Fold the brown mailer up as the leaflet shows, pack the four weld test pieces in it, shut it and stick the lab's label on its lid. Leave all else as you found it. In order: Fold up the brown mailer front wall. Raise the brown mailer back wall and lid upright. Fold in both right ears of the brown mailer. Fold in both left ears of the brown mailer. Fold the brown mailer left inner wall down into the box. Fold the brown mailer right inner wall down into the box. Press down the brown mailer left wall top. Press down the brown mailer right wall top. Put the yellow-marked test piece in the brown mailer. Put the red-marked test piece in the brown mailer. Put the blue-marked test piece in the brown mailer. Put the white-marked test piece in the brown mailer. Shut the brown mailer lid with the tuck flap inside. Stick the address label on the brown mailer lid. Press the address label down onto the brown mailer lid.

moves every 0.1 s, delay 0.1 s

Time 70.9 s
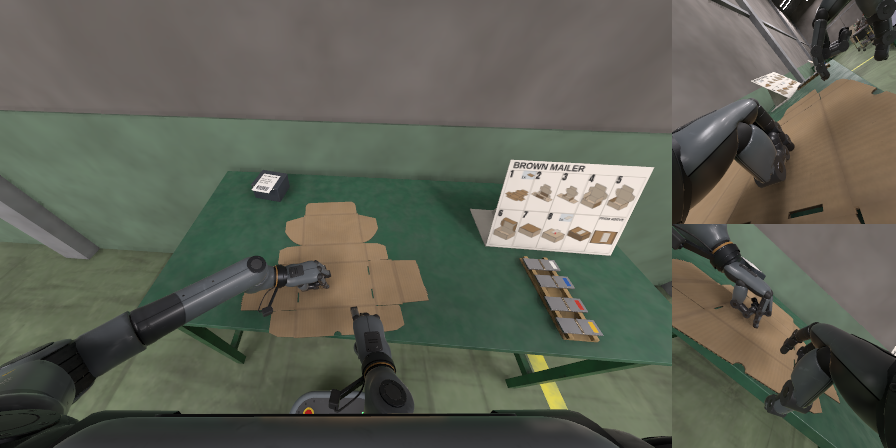C549 R516657293498594534496466594046t517504623i527589624m506543575r487540567e589610200 L492665329552584514418554479000t523456581i524452624m506456575r487460567e394600259 E500549

L500508496
L500508495
L500508493
L501507491i500502499
L501508490i500502499
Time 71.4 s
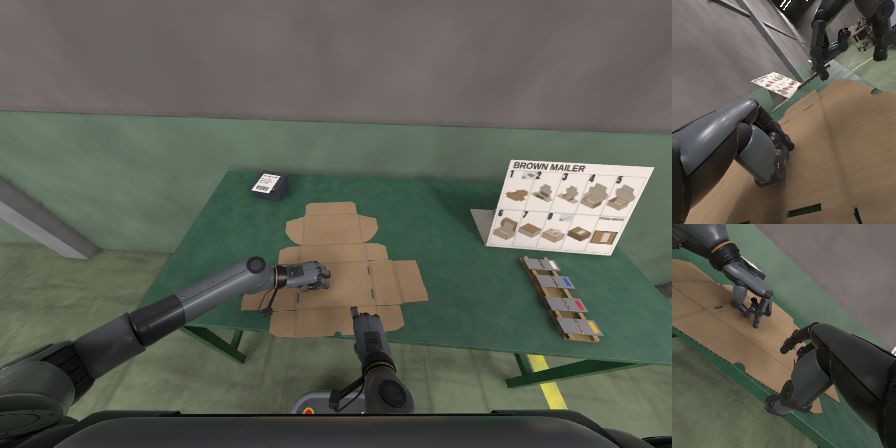C549 R516657292498594534496466594046t517504623i527589624m506543575r487540567e589610200 L492665328552584514418554479000t523456581i524452624m506456575r487460567e394600258 E500549

L501508490
L500508490i500501499
L500508490
L500507490i500501499
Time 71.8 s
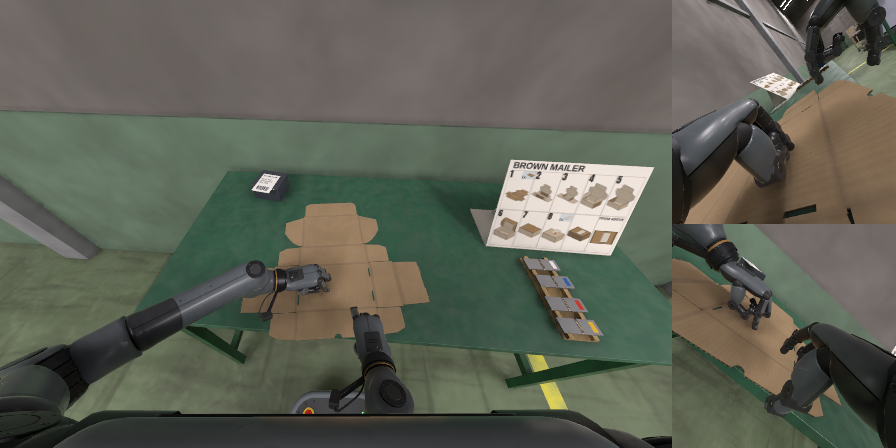C549 R516657293498594534496466594046t517504623i527589624m506543575r487540567e589610200 L492665325552584514419554479000t523456581i524451624m506456575r487460567e393600256 E500549

L500508489
L500508491i500501499
L500508492i500501499
L500507493
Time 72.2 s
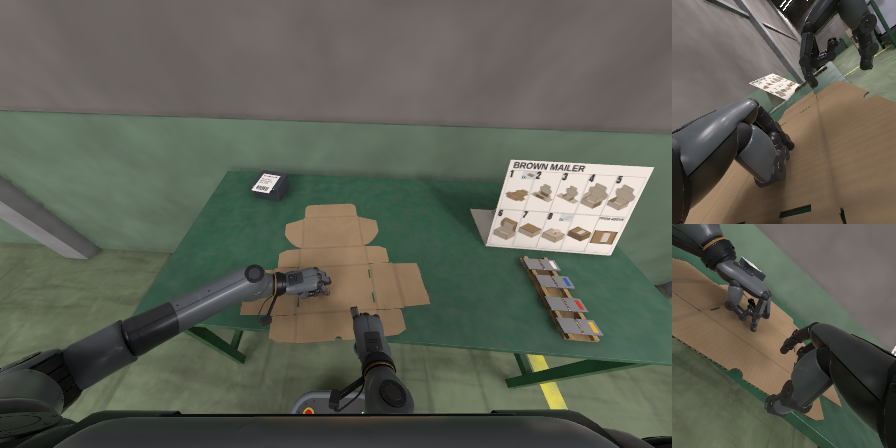C549 R516657293498594534496466594046t517504623i527589624m506543575r487540567e589610200 L492665322552584514419554479000t523456581i524451624m506456575r487460567e392600255 E500549

L500507494i500501499
hold
hold
R501495500500496500500 L501493495
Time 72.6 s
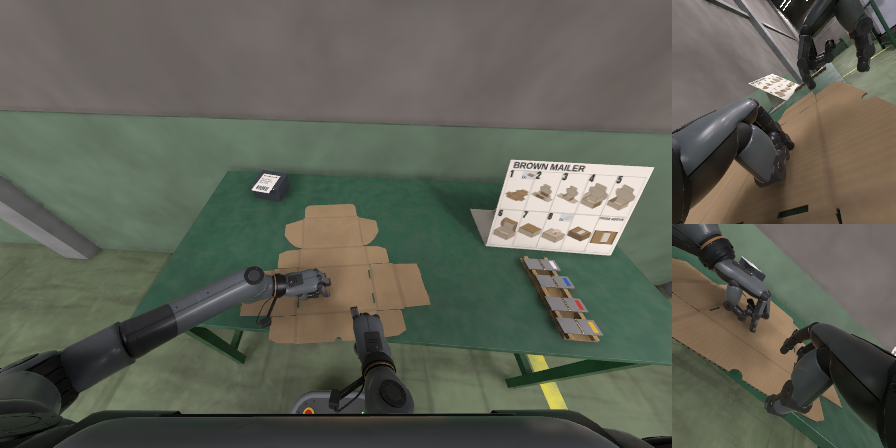C549 R516657292498594534496466594046t517504623i527589624m506543575r487540567e589610200 L492665322552584514419554479000t523456581i524450625m506456575r487460567e392600255 E500549

R503491500500491500500 L500481494499500501500
R505489500501490501500 L497479493500494501500
R505489500501490501500 L495485488499488501500e479461511
R503493503500490500500 L497488485499488499500
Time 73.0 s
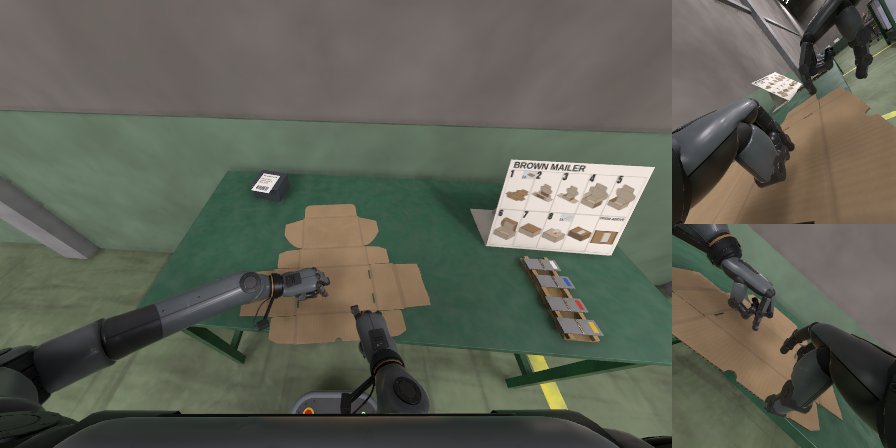C549 R517653292493594534483465592046t517504623i527589624m506543575r487540567e597605202 L491658318549585517420552471000t523456581i524452624m506456575r487460567e385588257 E500549

R502497508500489500500 L493491488500488500500
R501499511500488500500e520493520 L490494489500487501500
R502499512500486501500 L488495489499485502500
R502498513501484501500 L491495483498485502500
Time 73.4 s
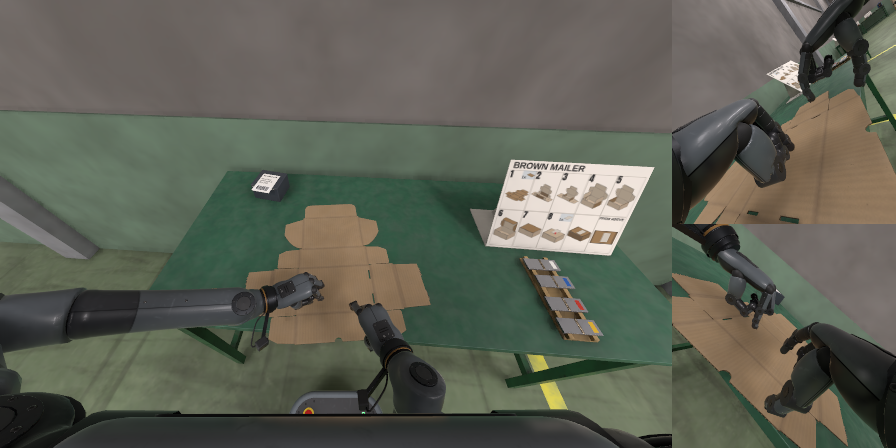C549 R517652296487594532466465587046t517504623i527589624m506543575r487540567e606602210 L487654312545585526427552455000t523456581i524452624m506456575r487460567e381570267 E500549

R502497513501483501500 L491492481499485502500
R502498514501483500500 L491492483499484501500
R503498515501483500500 L493496486500484500500
R503498515501483501500 L496500487501485500500
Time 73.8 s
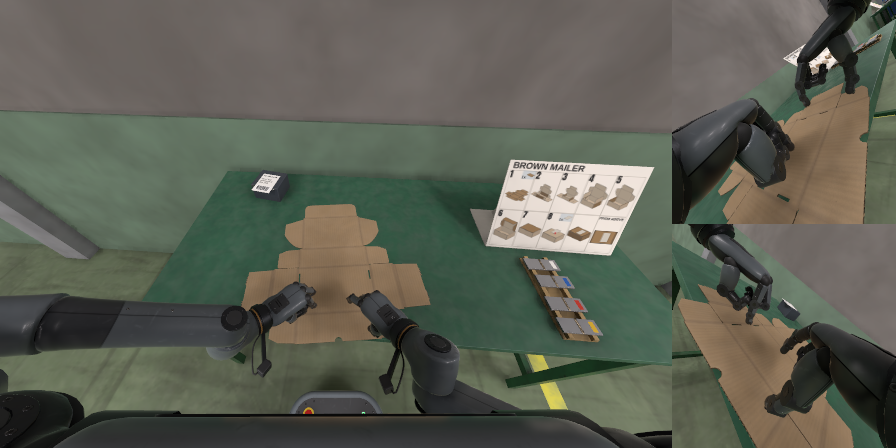C549 R518651302478593529445463575046t517504623i527589624m506543575r487540567e615595223 L483651306536586535439550439000t523456581i524452624m506456575r487460567e380567266 E500549

R502498514501483501500 L498500487501486500500
R502499514500484501500 L497499487501486500500
R499500515500484501500 L498499487502485499500e503517496
R496502516500485501500 L499500488502485499500e508517507
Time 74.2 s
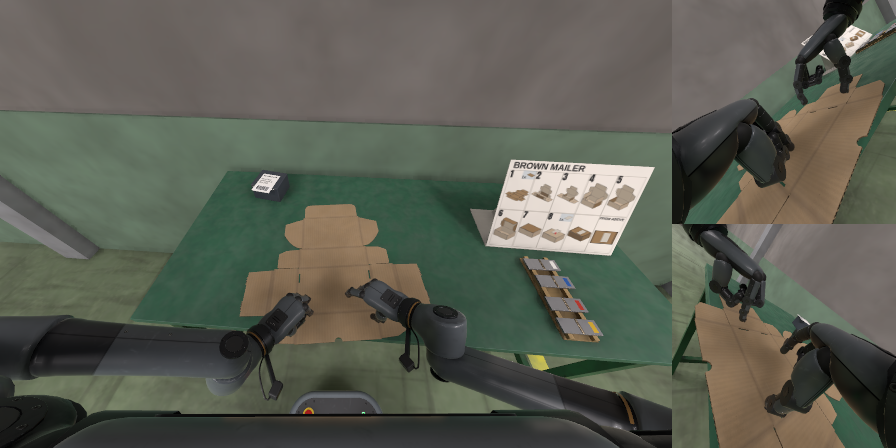C549 R518650309470592524429462559046t517504623i527589624m506543575r487540567e620587238 L481651301528585544454552428000t523456581i524452624m506456575r487460567e380574263 E500549

R495503516500485501500 L499501488502485499500e518512529
R494503516500485500500 L498501488502485500500e522511535
R495503517500485500500 L497500488502485500500e519517520
R495504516500485501500 L497501487501485500500
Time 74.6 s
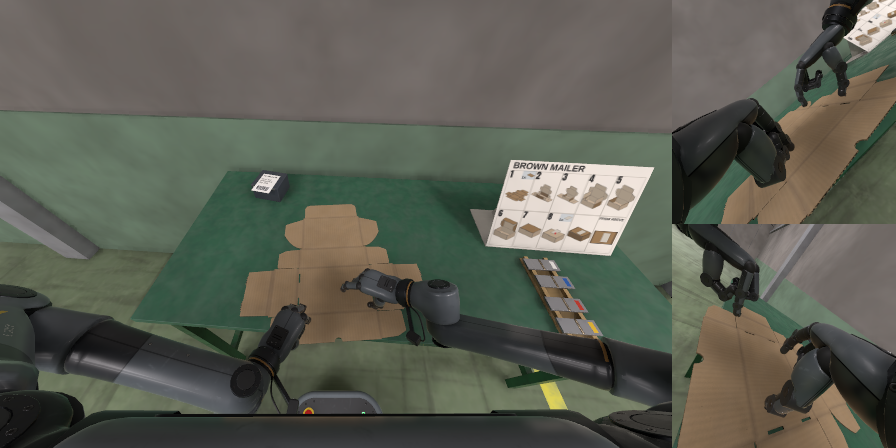C549 R515652315465592517418461542046t517504623i527589624m506543575r487540567e620582254 L480651295518584551472554421000t523456581i524452624m506456575r487460567e388580272 E500549

R495503515500485501500 L497501487501485500500
R494503514500486501500 L498501487502485499500
R494504516500486501500 L499501488502485499500
R494504516500485500500 L499501489502486500500e510528484
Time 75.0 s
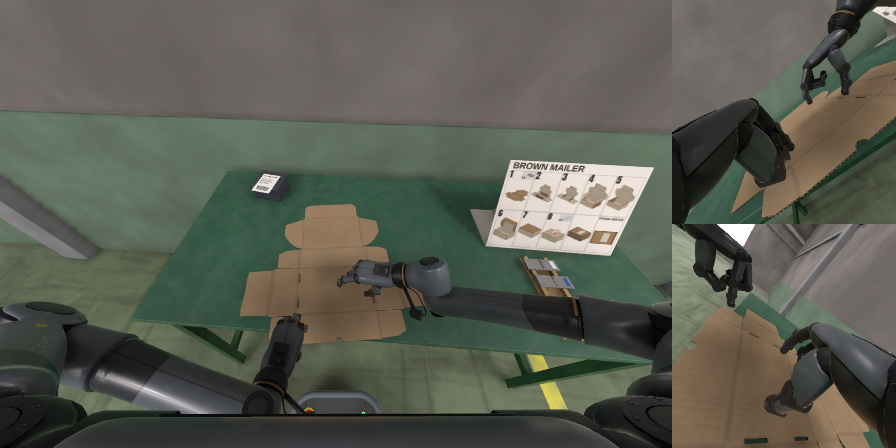C549 R513654322461592509411460523046t517504623i527589624m506543575r487540567e616578269 L479652290507583556491556418000t523456581i524452624m506456575r487460567e392592269 E500549

R495504517500485500500 L499500493501492500500
R495504516500485500500 L499501497500497500500
R494503516500485501500
R495503515500486501500
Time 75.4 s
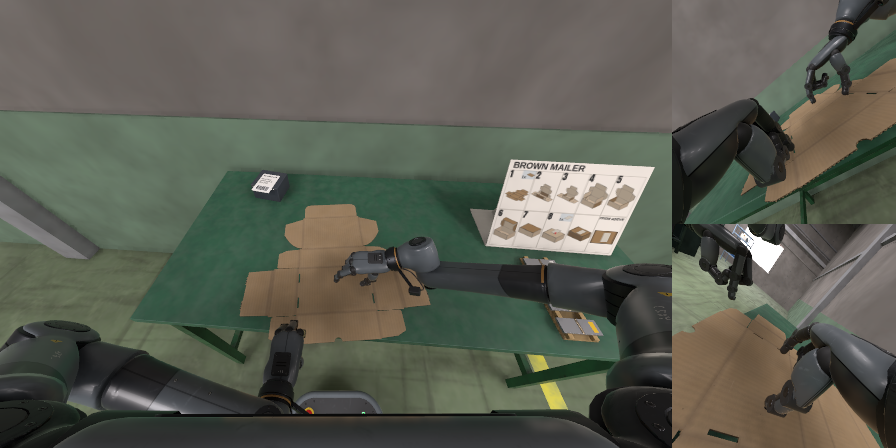C549 R511655329459591501409459502046t517504623i527589624m506543575r487540567e608577281 L478652288503582557497557418000t523456581i524452624m506456575r487460567e394596265 E500549

R497502509500492500500
hold
R501500499
R501500499500500500500
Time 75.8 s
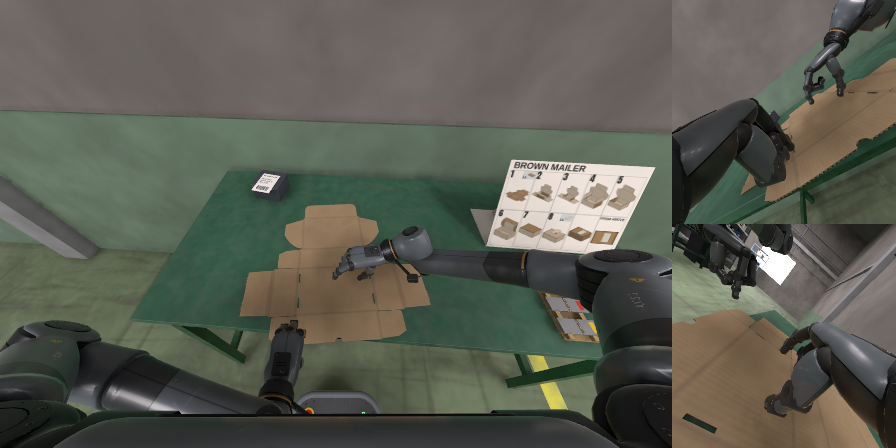C549 R510655331459591497409459495046t517504623i527589624m506543575r487540567e605577285 L478652288503582557497557418000t523456581i524452624m506456575r487460567e394596265 E500549

hold
hold
hold
hold
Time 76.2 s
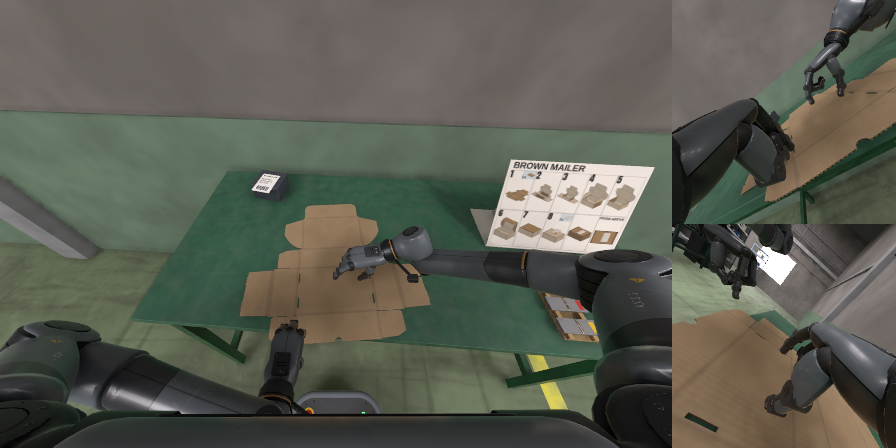C549 R510655331459591497409459495046t517504623i527589624m506543575r487540567e605577284 L478652288503582557497557418000t523456581i524452624m506456575r487460567e394596265 E500549

Rt505502501i500503500m500500501
Rt532520500i501513498m500500514r500499506
Rt553546488i504537487m500529544r500507530
Rt552568469i504542481m500581543r497547551
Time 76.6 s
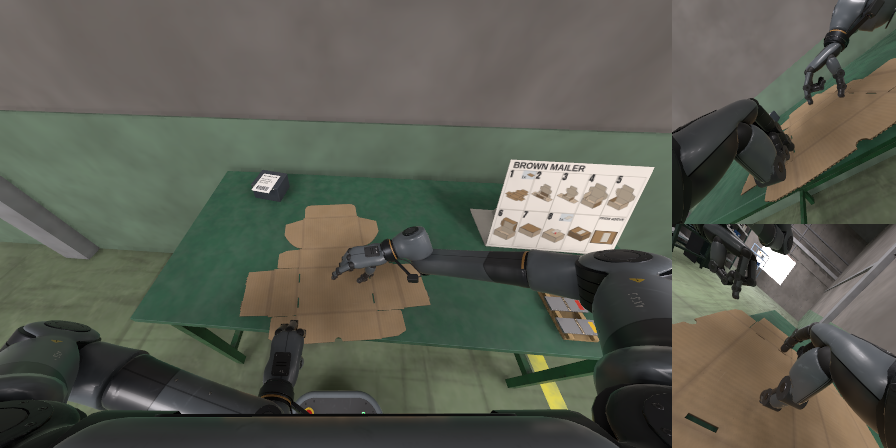C549 R510655331459591497409459495038t546519623i529603621m506545593r487539576e605577285 L478652288503582557497557418000t523456581i524452624m506456575r487460567e394596265 E500549

Rt519578455i504534481m500602515r492598528
Rt490561461m500580488r492592505
Ri501509492m500536481
Rt491510493i500501499m500508493
